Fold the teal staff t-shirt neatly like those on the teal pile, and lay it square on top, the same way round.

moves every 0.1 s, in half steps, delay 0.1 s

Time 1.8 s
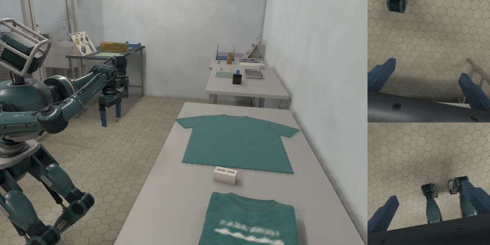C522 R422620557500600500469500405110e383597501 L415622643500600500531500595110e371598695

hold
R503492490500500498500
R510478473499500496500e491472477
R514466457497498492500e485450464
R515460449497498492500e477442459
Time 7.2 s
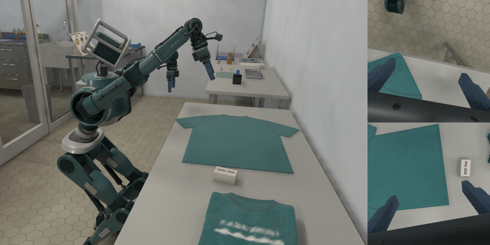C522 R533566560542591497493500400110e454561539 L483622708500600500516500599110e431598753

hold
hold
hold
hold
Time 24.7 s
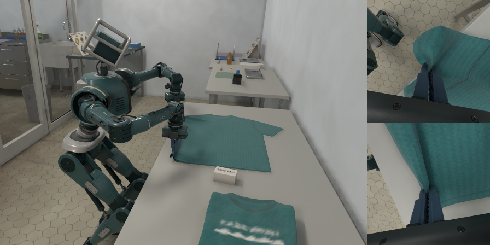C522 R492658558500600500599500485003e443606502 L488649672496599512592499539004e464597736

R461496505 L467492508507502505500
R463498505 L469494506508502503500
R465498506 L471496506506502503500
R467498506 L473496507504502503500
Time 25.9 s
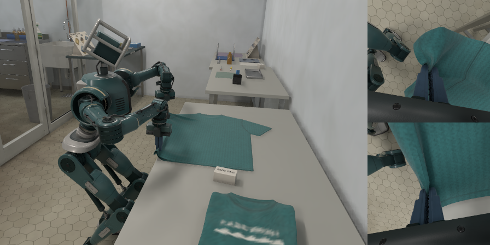C522 R475656561499600500599501485003e435605497 L473646676492597521593500536004e463596737

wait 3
R498500500
R492500501498500498500 L490500503
R488500502 L477498503500502498500e489492507
R488498502 L475496503
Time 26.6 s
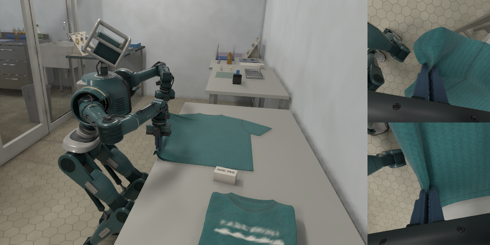C522 R473656561500600500599500485003e435605497 L471646676492597522593500536004e462595738

R490496501 L482494502504502503500
R494496501502498502500 L490492503505502505500
R496496501501498504500 L496492499505504505500
R500494500501500504500 L504486499508504503500
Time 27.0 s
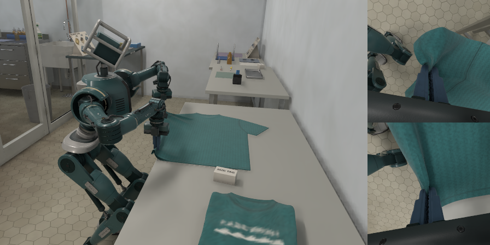C522 R472655562499600500599501486003e434605497 L468645676491597524594500534004e462594737

R506492499499500504500 L512478498510506503500
R508490499499500504500 L517470496511508506500e521472475
R510486499501500506500 L523466495511510506500e520460470
R512486498501500506500 L527466495513510506500e518454468
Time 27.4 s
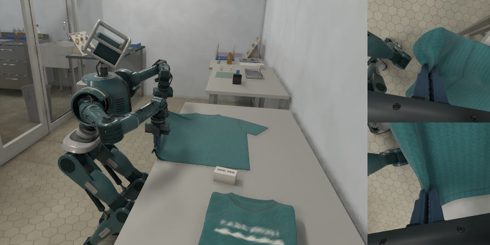C522 R472654562496600500599504486003e436605498 L470640676490595530595500530004e466591733

R514488498501500506500 L529468494513512506500e514456468
R514490498501500506500 L531472494511512506500e512458469
R512490498 L531474496509512505500e510462471
R512492500499500504500 L533478494509512505500e508462471
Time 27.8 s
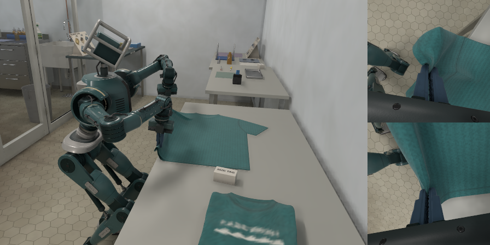C522 R476651561491600501599509486003e438603499 L477633674489591541598503522004e469579725

R512494500499500506500 L537480493509512505500e506464467
R514492498501500506500 L541480493507514505500e506464467
R515492496501500506500 L541482493507514505500e504466468
R514494498501500506500 L543486494505514507500e504468466
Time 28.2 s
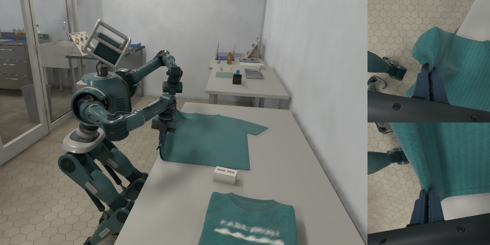C522 R479649561487599502598513486003e440603501 L485628673489587547599506513004e471572718

R516496498501500506500 L545490492505514507500e505472464
R516498498 L543492492505516507500e507474465
R514500498499500506500 L543496492505516507500e507478465
R514500498501500506500 L545498494503516506500e510490469
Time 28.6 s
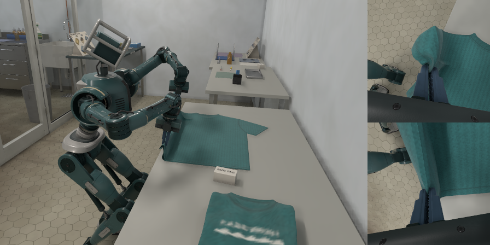C522 R482648560483599502598517486003e443602503 L495626671489585552599511502004e472566710

R516502498501500506500 L545502494501516506500e514500474
R517502496501500506500 L543504494501516508500e512498473
R517500496501500506500 L545504492501516508500e510492469
R517500496501500506500 L547504492499516508500e512498471
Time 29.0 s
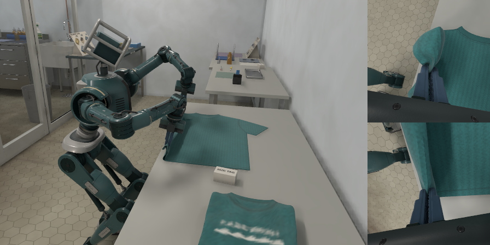C522 R485649560479598503597521486003e445603504 L503627670491584554598516492004e474566705

R516502498499500506500 L545506494499514508500e513506478
R510502499499500504500 L527506497499510504500
hold
L500498500
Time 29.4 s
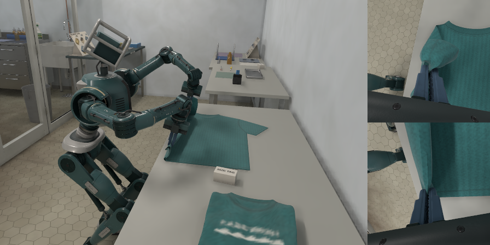C522 R488649559475597503596525486003e447603506 L512628669492583555596521483004e477566700

hold
hold
hold
hold
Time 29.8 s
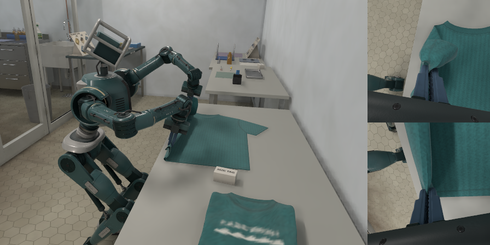C522 R488649559475597503596525486003e447603506 L512627669492583555596521482004e476566700

hold
hold
hold
hold
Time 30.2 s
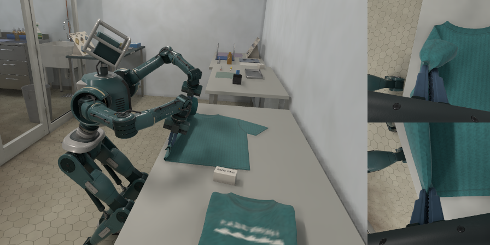C522 R488649559475597503596525486003e447603506 L512627669492583555596521483004e476566700

hold
hold
hold
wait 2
R504502501499502504500 L510504497497504504500
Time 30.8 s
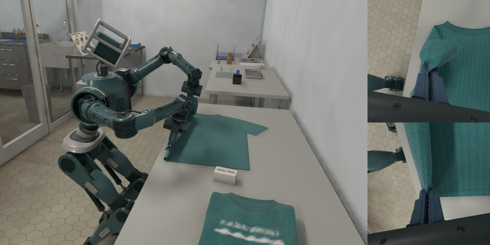C522 R488649559475597503596525486003e447603506 L512627669492583555596521483004e476566700

R506502499501502506500 L521508497497506506500
R508504499 L527514495497508508500
R510504499501500504500 L529514494497512508500
R510504499501500504500 L531516492495514505500
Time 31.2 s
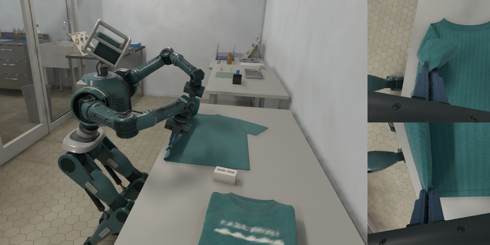C522 R489649559472596504595528486003e448603507 L515629668491584554595524479004e478568699

R510506497501500506500 L533518494495512505500
R510506497499500506500 L535522494495512509500
R512508498499500506500e511490511 L535524494493514509500
R512508498501500506500e511486511 L533526494491514509500e512518487
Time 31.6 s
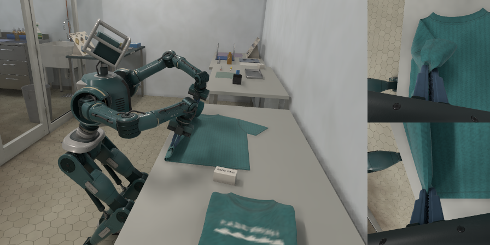C522 R491650559469595505594532486003e450604509 L522633666490585552591529469004e481572696

R512506500501500506500e511490511 L533526496491512509500e512518487
R512510500501500508500 L533530496489512511500e514522488
R512512498501500508500 L533534496489512511500
R510512497501500508500 L531534496489512511500
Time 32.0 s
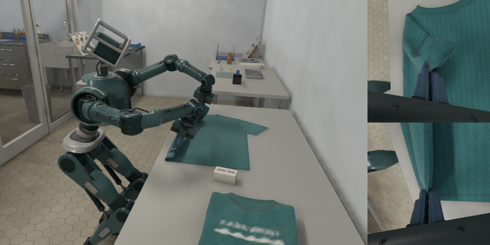C522 R494652558464593505592537486003e453602512 L530639665488588546585533459004e484577693

R510512497501500508500 L527536495487510510500
R510512499501500508500 L523536495487508508500
R508512499501500508500e510496513 L521532497487508508500
R506512499501500508500e510494513 L517530496489506509500
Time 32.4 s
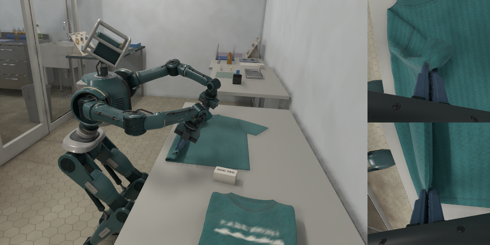C522 R497655558458591506590542486003e456604515 L535647665484591539579535450004e487584691

R506510499501500506500e510494513 L512528498489504509500
R506510499501500506500e507498511 L510526499489504507500
R506508499 L508524499491504507500
R504508501501500504500 L506520499491502505500
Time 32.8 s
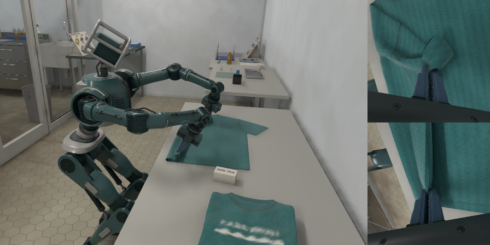C522 R498657558453588507587548487003e458603518 L539653664480593531575535443004e489591689

R502510498 L504520499493502505500
R500508500499500504500 L504516501493500505500
R500506500499500504500 L502512498496500503500
L500508500
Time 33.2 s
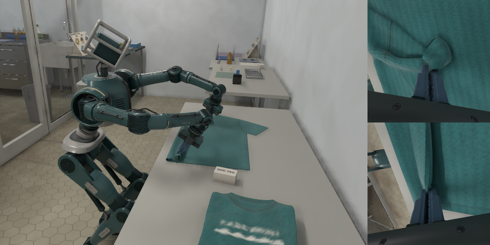C522 R498659557451587507586550487003e459604519 L540657664476593526573535441004e490594688

hold
R500500500 L500500500
L502500500498500502500
hold
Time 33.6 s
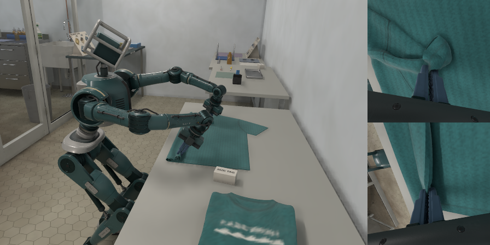C522 R498659557450586507585550487003e459605519 L540658664476594526573535441004e490594688

hold
hold
hold
R504500501499500494515 L503500496499502496514
R508498499500500486516 L505500495497502494515
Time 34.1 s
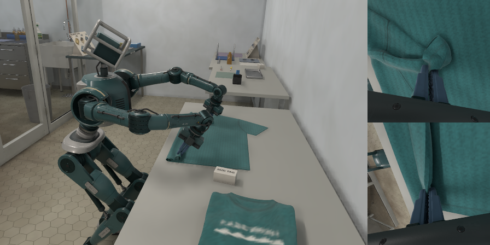C522 R499659557451587507586550487003e459604519 L540658664476594525572535441004e490594689

R508498499500500484500 L507498495495502493500
R508498497498500486511 L507498495493500493511
R510500499498500486500 L507498495493500493500e496488512
R510498499498500484508 L507498495493500493508
